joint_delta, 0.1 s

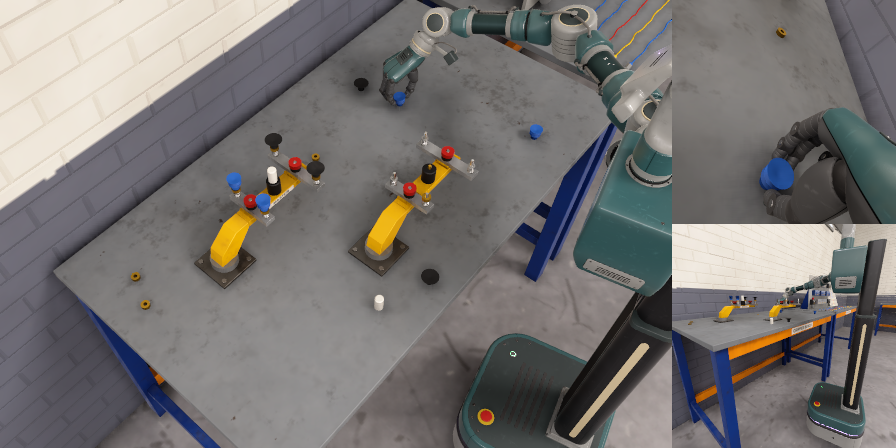R joints 82 52 -98 57 126 -53 -61, 653 -323 888, 0 0 -100, 62 78 0, 26, tips 15 25 124, 24 67 126, 6 64 126, -10 41 66, -22 39 60. Torso joints 693. Base. Camera 151 895 2155, 29 -50 -82, -88 -48 -2

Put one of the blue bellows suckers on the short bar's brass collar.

R509505500508495495509483t501505499i500496499m500499498r500500497l501501498 B500500500
